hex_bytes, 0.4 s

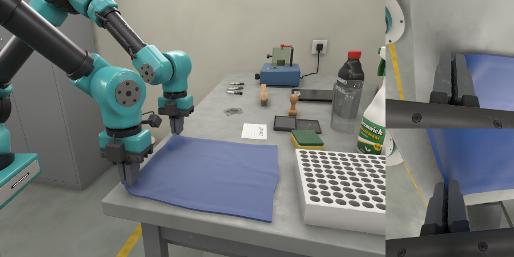R -145 307 510, -1 100 -1, 95 0 -32, 3. L -58 307 779, 0 100 0, 94 0 -33, 3. Camera 1243, -1 37 93, 100 3 0

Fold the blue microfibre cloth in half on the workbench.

7FB8157A8800800800F6B80381A7AD800800800FA4
